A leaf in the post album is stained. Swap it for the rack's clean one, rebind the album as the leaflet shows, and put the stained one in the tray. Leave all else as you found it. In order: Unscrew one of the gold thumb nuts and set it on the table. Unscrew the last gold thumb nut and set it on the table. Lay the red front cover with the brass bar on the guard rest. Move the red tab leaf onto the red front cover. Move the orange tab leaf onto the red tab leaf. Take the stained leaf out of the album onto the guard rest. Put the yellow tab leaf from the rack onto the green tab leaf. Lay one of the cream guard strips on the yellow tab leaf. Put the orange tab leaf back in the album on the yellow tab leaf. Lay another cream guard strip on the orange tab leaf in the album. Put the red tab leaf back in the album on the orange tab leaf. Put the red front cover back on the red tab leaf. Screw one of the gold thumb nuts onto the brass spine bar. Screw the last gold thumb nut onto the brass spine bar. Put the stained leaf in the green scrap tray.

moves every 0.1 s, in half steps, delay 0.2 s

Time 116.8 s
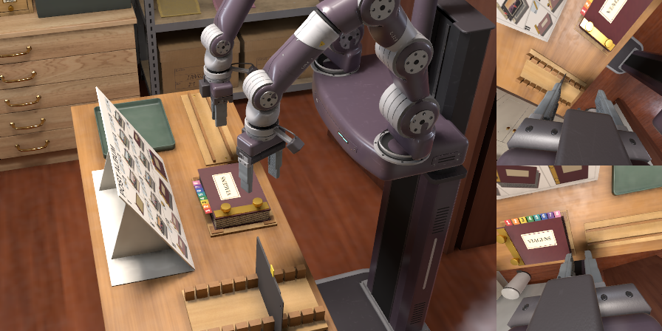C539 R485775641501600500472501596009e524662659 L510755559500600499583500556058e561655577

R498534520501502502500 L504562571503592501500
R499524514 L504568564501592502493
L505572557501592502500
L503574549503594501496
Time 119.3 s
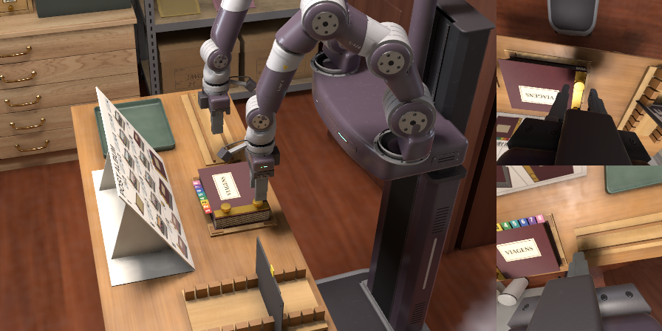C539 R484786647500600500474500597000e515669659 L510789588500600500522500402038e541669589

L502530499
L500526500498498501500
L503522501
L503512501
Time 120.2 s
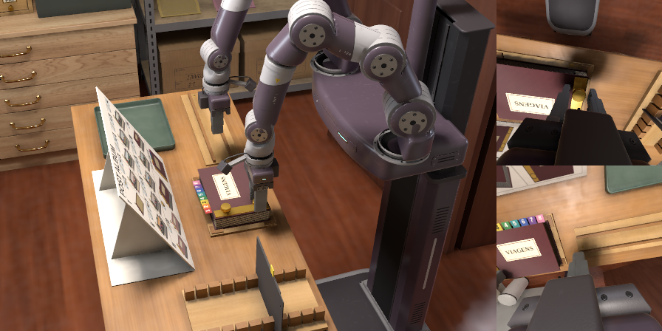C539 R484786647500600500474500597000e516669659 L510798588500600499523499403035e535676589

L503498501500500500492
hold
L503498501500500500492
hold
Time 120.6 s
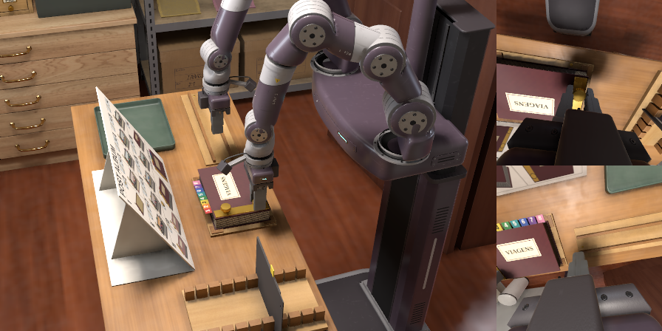C539 R484786647500600500474500597000e516669659 L510798588500600499523499403024e535676589

L503498501500500500492
L503498501500494500500
L503498501500454500500
L503498501500412500500
L503498501500396500500
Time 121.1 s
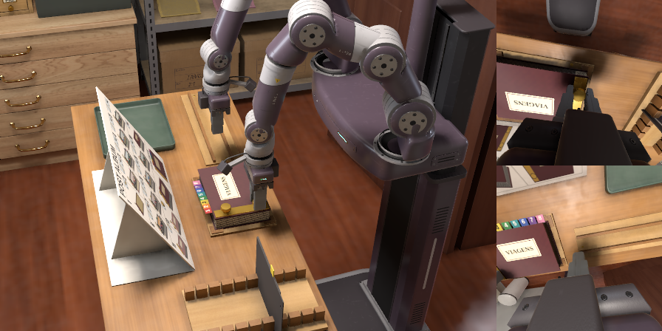C539 R484786647500600500474500597000e516669659 L510798588500600499530500405023e535676589

L502498499498392501500
L502498499498390501500
L502498499498392501500
L503498501500394500500
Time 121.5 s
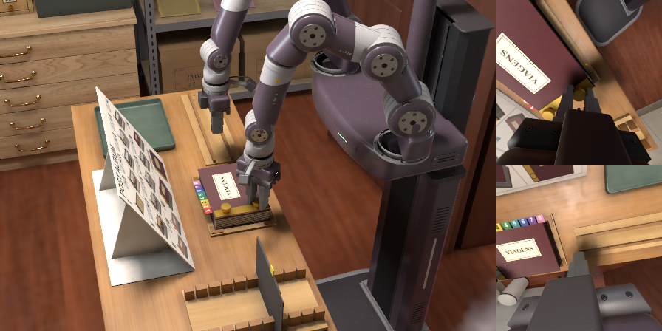C539 R484786647500600500474500597000e516669659 L510798588500600500589500455023e535676589

L503498501500394500500
L503498501498394501500
L503498501498392501500
L502498499500392500500
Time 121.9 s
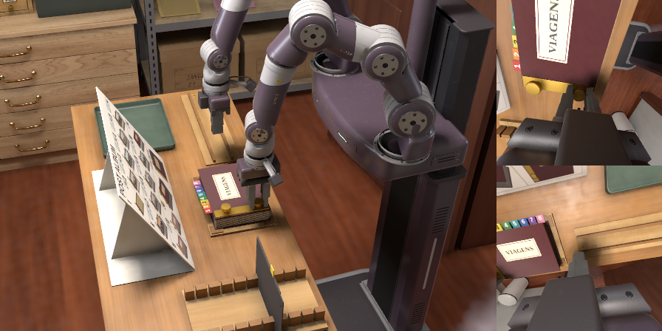C539 R484786647500600500474500597000e516669659 L510798588500600500593500536023e535676589

L502498499500392500500
Re501500502 L502498499498392501500e494498501
L503498501498392501500
R502498499 L503498501498394501500
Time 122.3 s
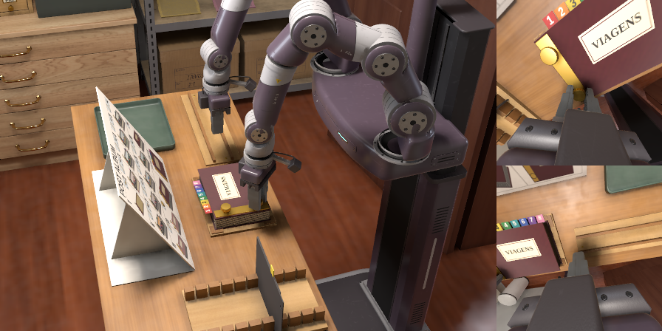C539 R484786647500600500474500597000e516669659 L510798588500600500536500593023e535676589

L502498499498392501500
L502498499498392501500
L502498499498392501500
L502498499498394501500
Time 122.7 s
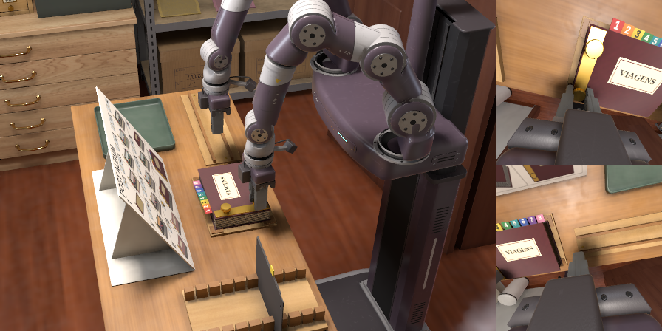C539 R484786647500600500474500597000e516669659 L510798588500600500455500589023e535676589

L503498501500392500500
L503498501500394500500
L503498501498392501500
L503498501498392501500
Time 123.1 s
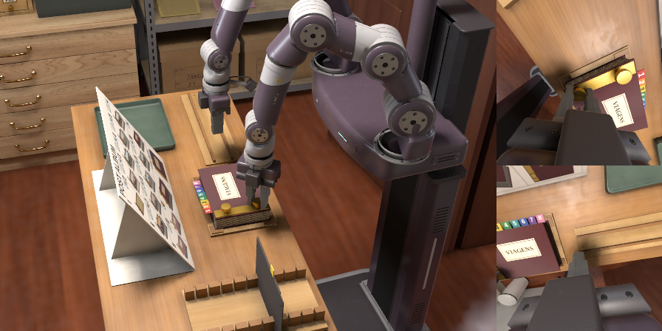C539 R484786647500600500474500597000e516669659 L510798588500600500404500527023e535676589

L502498499500392500500
L502498499500394500500
L503498501498394501500
L503498501498392501500
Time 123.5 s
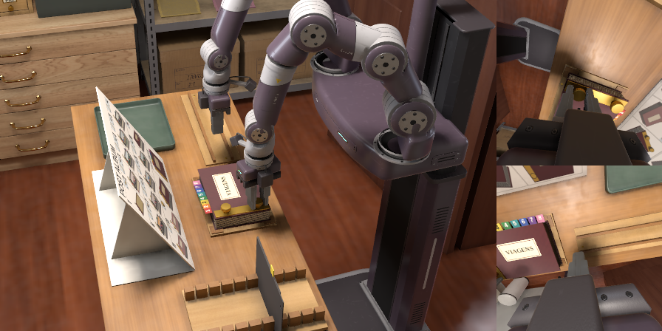C539 R484786647500600500474500597000e516669659 L510798588500600500415500447023e535676589

L502498499500400500500
L502498499498438501500
L502498499498480501500
hold
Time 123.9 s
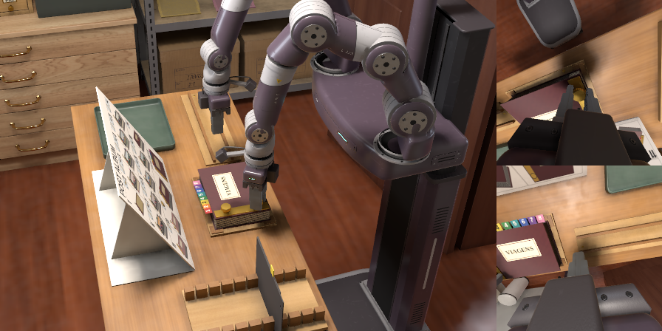C539 R484786647500600500474500597000e516669659 L510798588500600500474500403023e536676589

hold
L501498502500500500514
L501498502500500500509
hold
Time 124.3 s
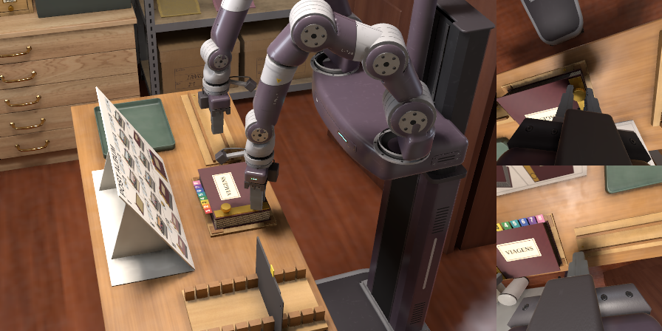C539 R484786647500600500474500597000e516669659 L510798588500600500478500402024e536676589

hold
L502498499500508500500
L502498499500546500500
L502500499500586500500
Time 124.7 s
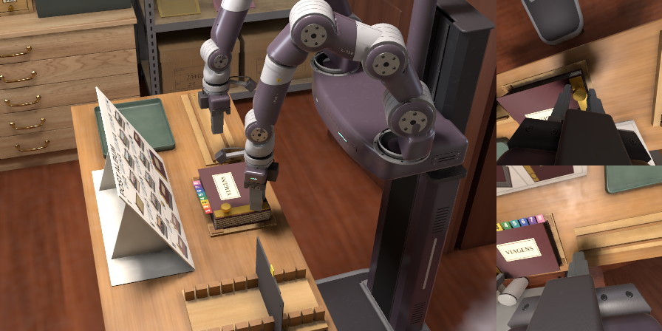C539 R484786647500600500474500597000e516669659 L510798588500600500477500403032e536676589

L503500501500604500500
L503498501500608500500
L503498501502608499500
L503498501502606499500
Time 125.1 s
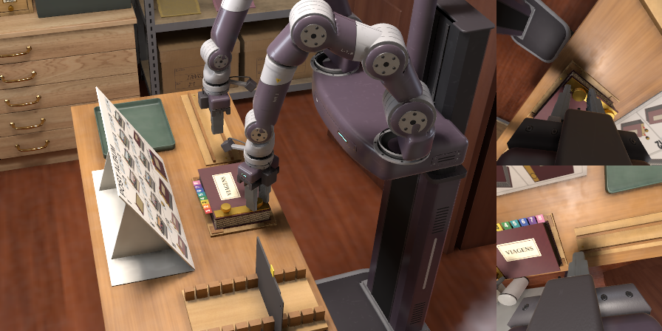C539 R484786647500600500474500597000e516669659 L510798588500600499430500429032e536676589

L502498499500608500500
L502498499500606500500
L503500501502608499500
L503500501502608499500
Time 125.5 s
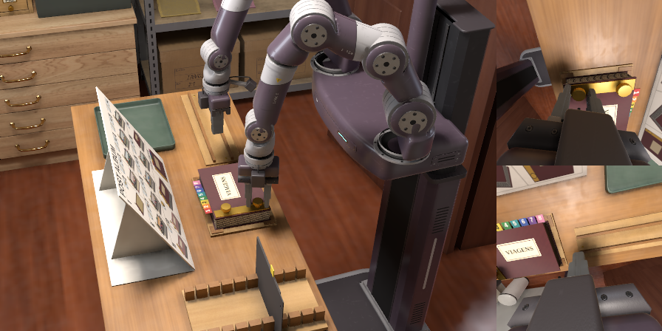C539 R484786647500600500474500597000e516669659 L510798588500600499401500514032e536676589

L502498499500606500500
L502498499500608500500
L503498501500608500500
L502498499500606500500
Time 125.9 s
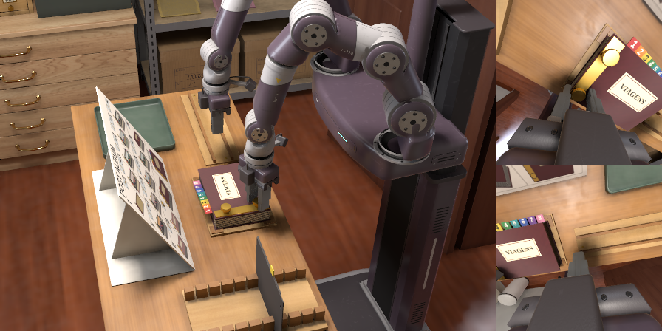C539 R484786647500600500474500597000e516669659 L510798588500600500436500577032e536676589

L502498499500606500500
L501500502502608499500
Re501500502 L501500502500608500500e491498500
L502498499500608500500
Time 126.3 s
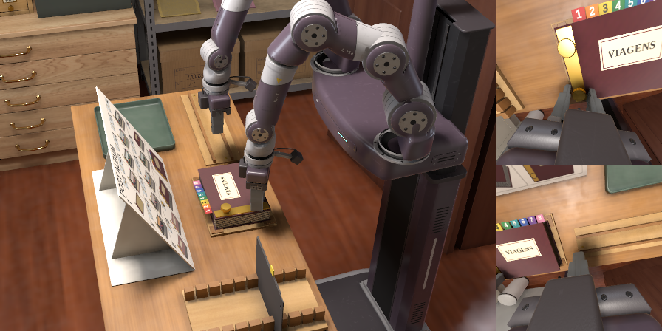C539 R484786647500600500474500597000e516669659 L510798588499600500523500597032e536676589

L502498499500606500500
L502498499500608500500
L503498501500608500500
L503498501500606500500
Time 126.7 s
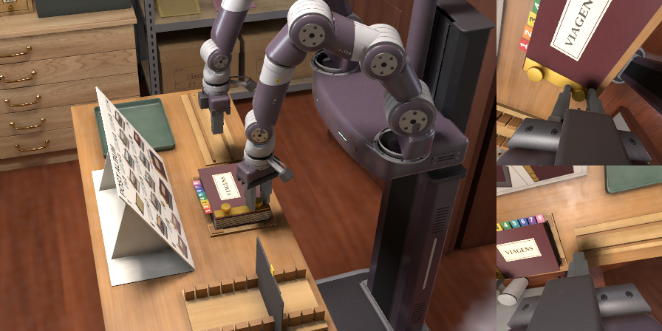C539 R484786647500600500474500597000e516669659 L510798588500600500588500548032e535676589

L500498500500608500500
L500498500500606500500
L503498501500608500500
L503498501500608500500
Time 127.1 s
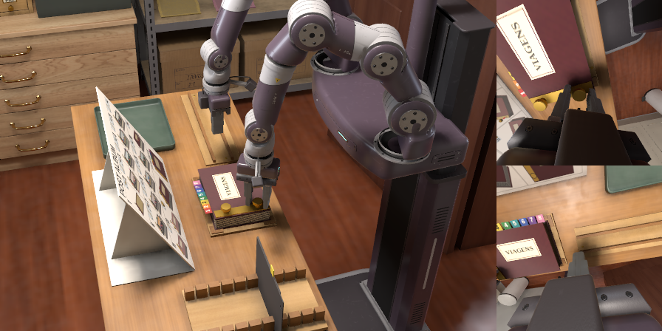C539 R484786647500600500474500597000e516669659 L510798588500600500597500477032e535676589

L502500499502606499500
L502500499502598499500
L502498499501562502500
hold
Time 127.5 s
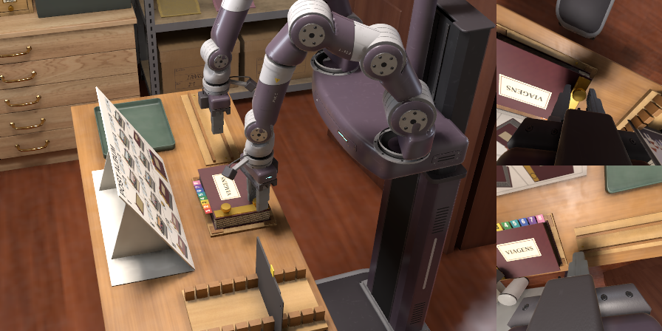C539 R484786647500600500474500597000e516669659 L510798588500600500540500408032e535676589

L503498501500502500500
L503498501500500500492
hold
L502500499500498500492
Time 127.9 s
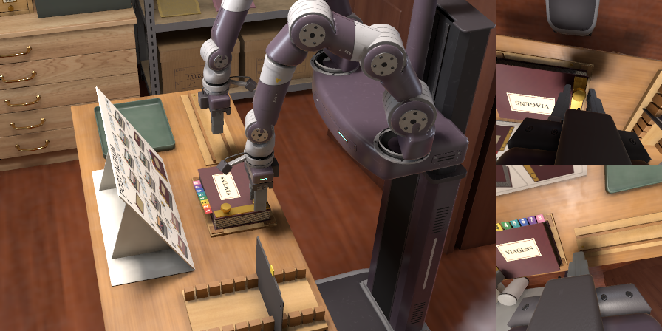C539 R484786647500600500474500597000e516669659 L510798588500600500523500403032e535676589

hold
L501500502500492500500
L501500502500454500500
L503500501500414500492
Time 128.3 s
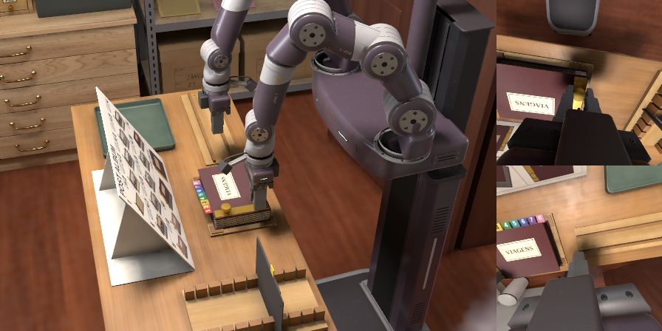C539 R484786647500600500474500597000e516669659 L510798588500600500524500403023e535676589

L502500499498394501500
L502500499498390501500
L503500501500392500500
L503500501500394500500
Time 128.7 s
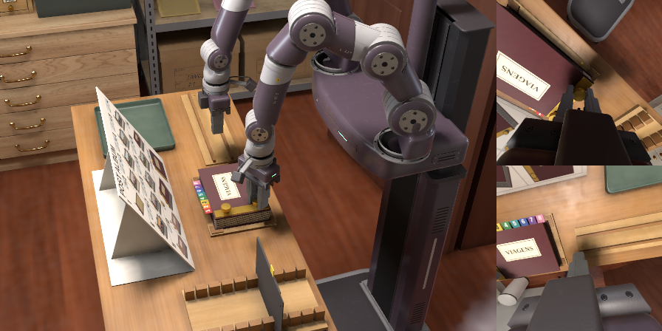C539 R484786647500600500474500597000e516669659 L510798588500600500578500438023e535676589

L503500501500394500500
L503500501500394500500
L503500501500394500500
L502500499500392500500
